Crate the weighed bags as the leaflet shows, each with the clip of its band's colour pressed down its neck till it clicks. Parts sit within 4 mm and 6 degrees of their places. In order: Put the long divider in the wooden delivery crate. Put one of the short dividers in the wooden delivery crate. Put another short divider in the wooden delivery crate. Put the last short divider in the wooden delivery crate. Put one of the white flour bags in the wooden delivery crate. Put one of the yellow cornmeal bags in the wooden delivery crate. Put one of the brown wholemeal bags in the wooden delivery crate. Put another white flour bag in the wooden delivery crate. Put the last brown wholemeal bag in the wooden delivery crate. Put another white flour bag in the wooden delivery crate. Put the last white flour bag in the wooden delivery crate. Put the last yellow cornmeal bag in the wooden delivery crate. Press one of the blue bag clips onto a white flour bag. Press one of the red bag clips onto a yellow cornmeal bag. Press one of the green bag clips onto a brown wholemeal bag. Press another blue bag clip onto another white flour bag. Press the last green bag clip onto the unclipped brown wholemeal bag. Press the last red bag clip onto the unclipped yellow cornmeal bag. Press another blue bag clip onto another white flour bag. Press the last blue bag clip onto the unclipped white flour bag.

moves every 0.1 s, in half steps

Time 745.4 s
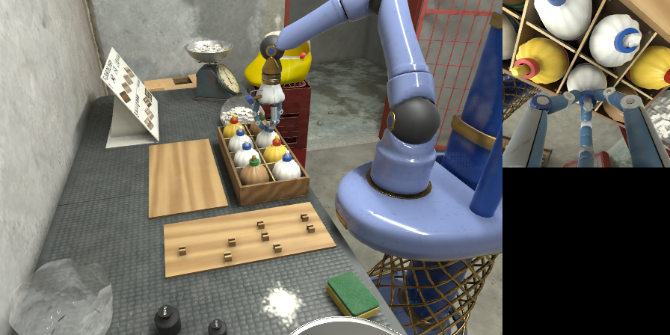C532 R516629515499600497478503597021t500483646i518511646m486509646e588530501

R503504500
R502506499
R500504500i485492492m515495492
hold
hold
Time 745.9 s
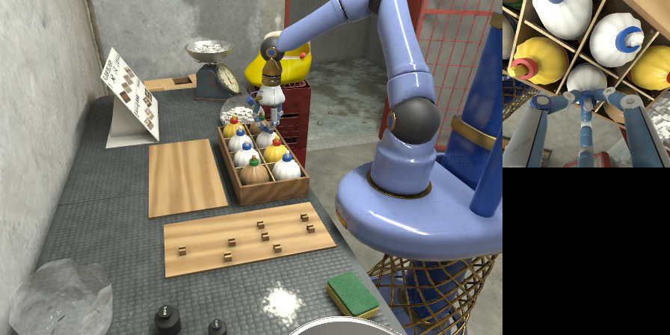C532 R516630515499600497478503597020t500483646i518510646m486508646e587531501

hold
hold
hold
Rt500504498i492496497m507498497
Rt500501500i499500500m501500500
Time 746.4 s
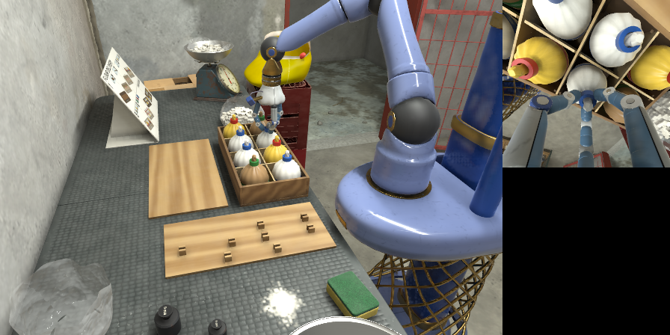C532 R516630515499600497478503597021t500482646i518510646m486509646e587531501

Rt500499500i501500500m499500500
Rt500498500i501501500m499501500
Rt500498500i501501500m498501500
Rt500497500i502502500m498502500
Rt500491500i508505500m491505500
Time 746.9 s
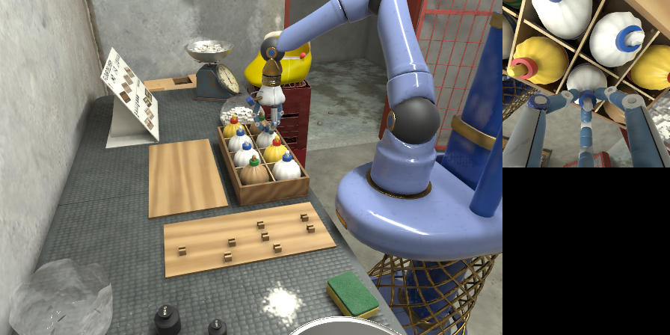C532 R516630515499600497478503597026t500479646i520512646m483510646e587531501

Rt500486500i512507500m486508500
Rt500485500i512507500m486508500
Ri507504500
Rm494503500
hold
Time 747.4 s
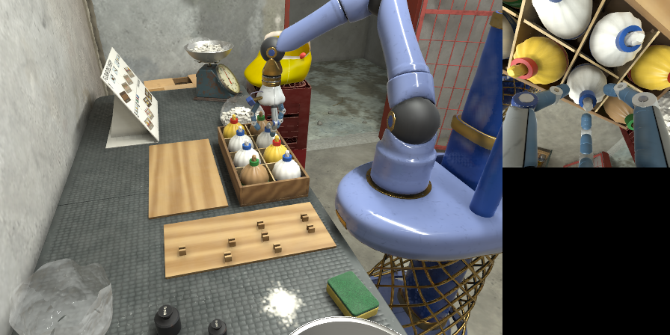C532 R516630515499600497478503597059t500463646i533519647m469519646e587531501

hold
hold
R500496500
R500494500
R500484500
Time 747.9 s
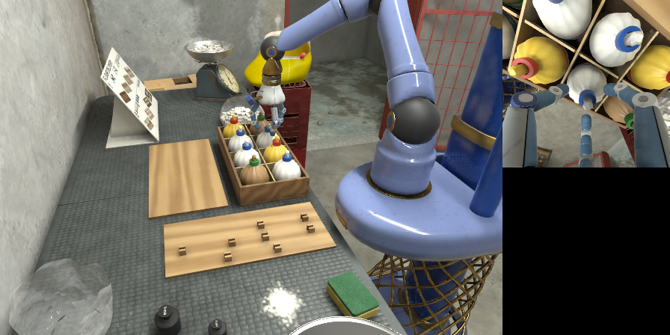C532 R516630515499600497478503597060t500462646i533519647m467519646e588530501

R500466500
R500448497
R502436493e515480477
R502430480e514476470
R501426460500500497500e511466460
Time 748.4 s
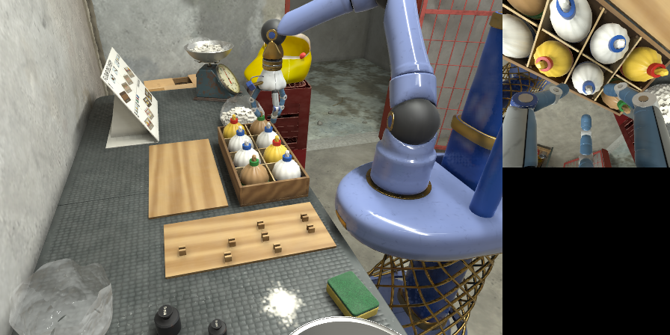C532 R517616513499600497478503597060t500462646i533519647m467519646e591525495

R499426440e507460450
R500430429e509460443
R500434419e508462438
R500438413500500497500e507464437
R500446416
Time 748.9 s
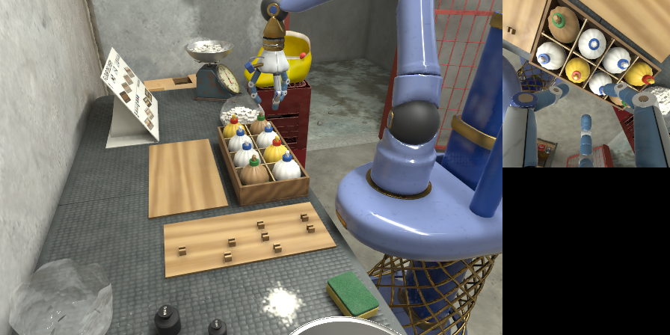C532 R516598494500600498477502597060t500462646i533519647m467519646e593514479

R502460422
R502476438497500497500
R501492455
R501502473
hold
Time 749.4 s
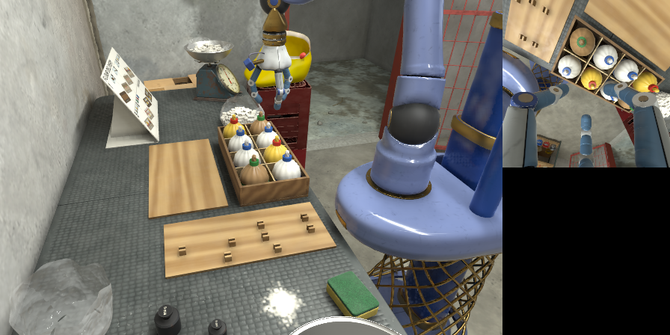C532 R517592479502600498477502597060t500462646i533519647m467519646e593510468

hold
hold
hold
R500500500
hold
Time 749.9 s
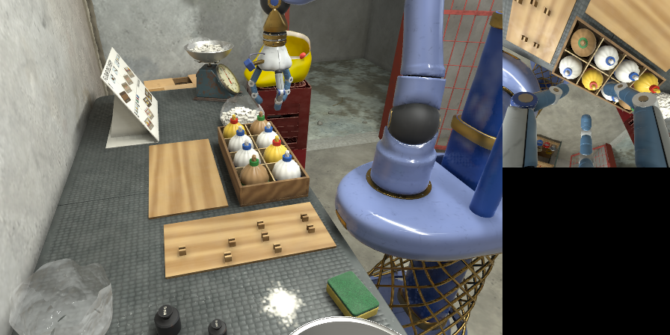C532 R517592479502600498477503597060t500462646i533519647m467519646e593510468

hold
hold
hold
hold
hold
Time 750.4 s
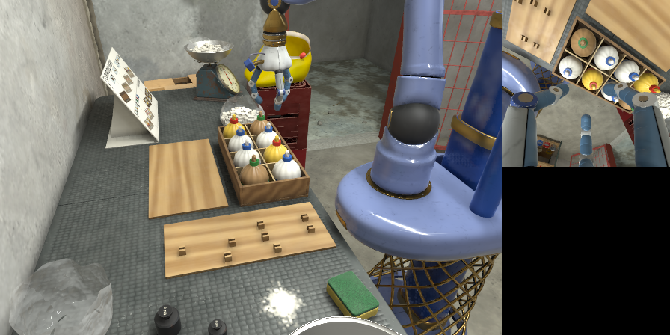C532 R517592479502600498477503597060t500462646i533519647m467519646e593510468

hold
hold
hold
hold
hold
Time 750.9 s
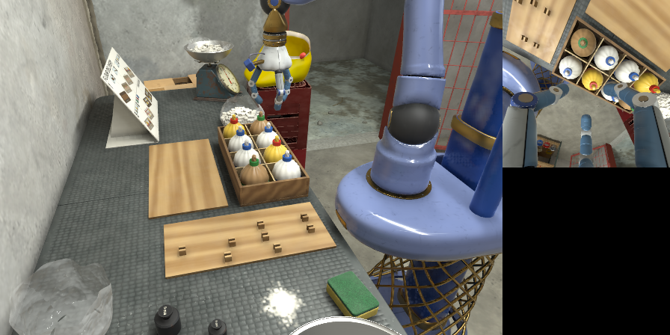C532 R517592479502600498477503597060t500462646i533519647m467519646e593510468

hold
hold
hold
hold
hold
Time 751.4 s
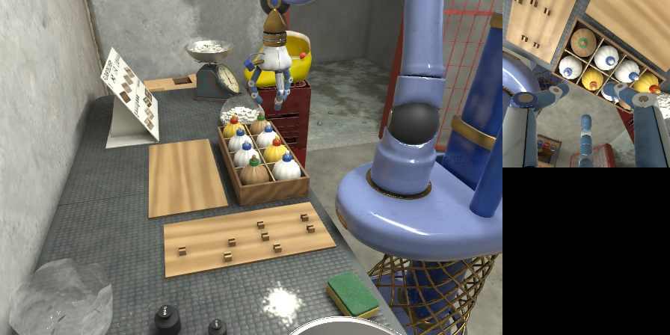C532 R517592479502600498477503597060t500462646i533519647m467519646e593510468

hold
hold
hold
hold
hold
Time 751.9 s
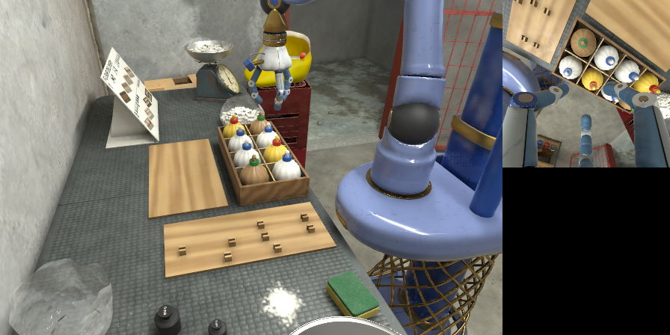C532 R517592479502600498477503597060t500462646i533519647m467519646e593510468

hold
hold
hold
hold
hold
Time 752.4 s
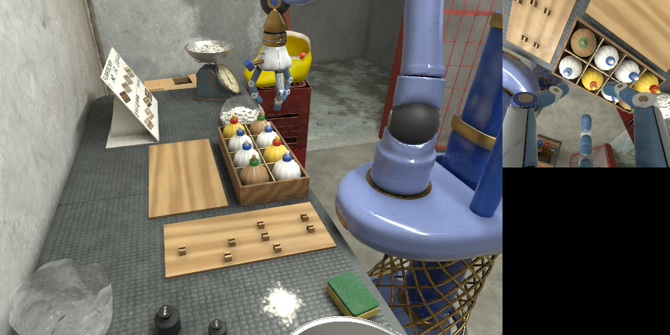C532 R517592479502600498477503597060t500462646i533519647m467519646e593510468

hold
hold
hold
hold
hold
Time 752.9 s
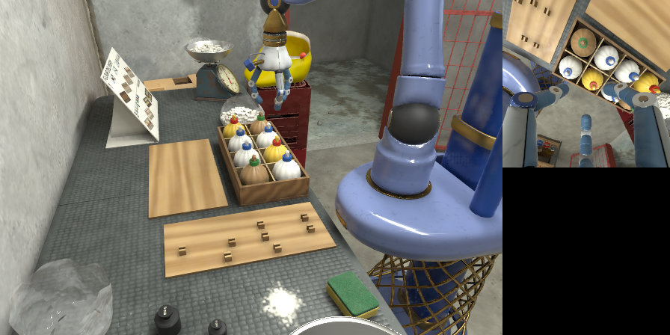C532 R517592479502600498477503597060t500462646i533519647m467519646e593510468

hold
hold
hold
hold
hold
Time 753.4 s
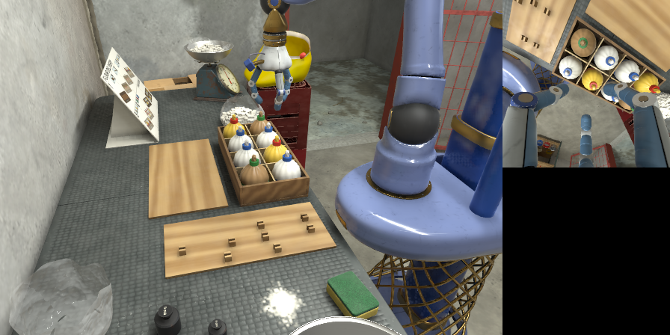C532 R517592479502600498477503597060t500462646i533519647m467519646e593510468

hold
hold
hold
hold
hold
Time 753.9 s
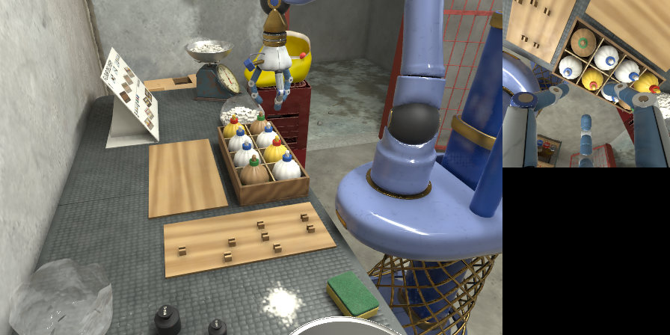C532 R517592479502600498477503597060t500462646i533519647m467519646e593510468

hold
hold
hold
hold
hold
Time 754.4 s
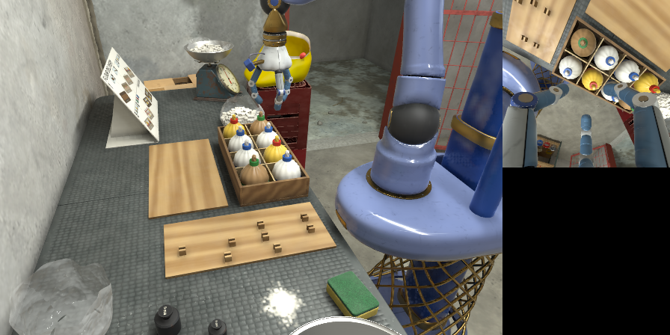C532 R517592479502600498477503597060t500462646i533519647m467519646e593510468

hold
hold
hold
hold
hold
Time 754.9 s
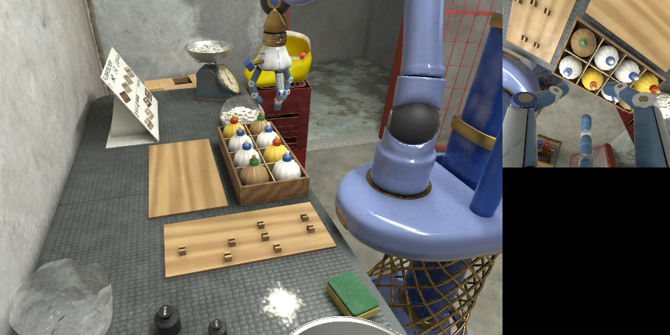C532 R517592479502600498477503597060t500462646i533519647m467519646e593510468

hold
hold
hold
hold
hold
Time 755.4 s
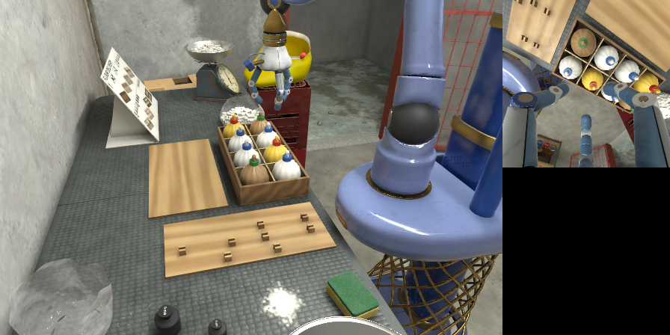C532 R517592479502600498477503597060t500462646i533519647m467519646e593510468

hold
hold
hold
hold
hold
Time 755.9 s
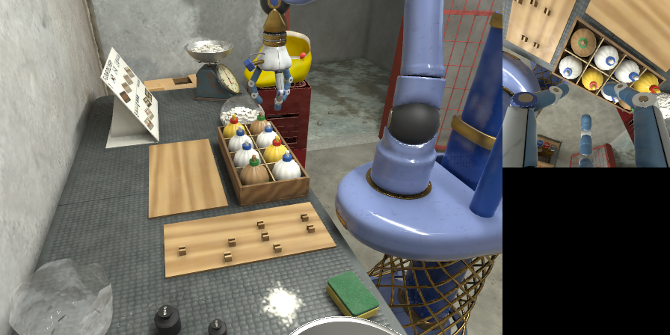C532 R517592479502600498477503597060t500462646i533519647m467519646e593510468

hold
hold
hold
hold
hold
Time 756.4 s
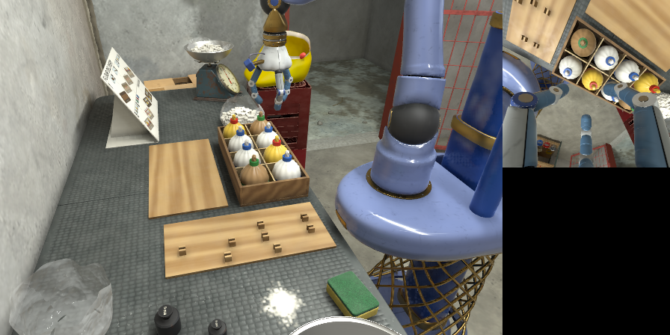C532 R517592479502600498477503597060t500462646i533519647m467519646e593510468

done
